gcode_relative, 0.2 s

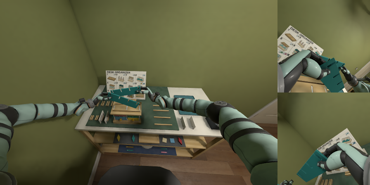R 582 31 1116, 1 100 0, 100 -1 0, 1, tips 14 32 104, 19 46 105, 3 46 105. L 511 209 1115, 0 -100 0, -100 0 1, 1, tips 14 -32 104, 18 -45 105, 4 -45 104. Base. Camera 80 4 1561, 73 3 -68, 4 -100 0

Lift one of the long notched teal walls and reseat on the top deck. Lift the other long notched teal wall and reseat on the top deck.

T1 G91 G1 X-0.1 Y-0.2 Z4.0 A0.0 B0.0 C0.0 S0.0
T2 G91 G1 X-0.7 Y0.1 Z4.0 A0.0 B0.0 C0.0 S0.0
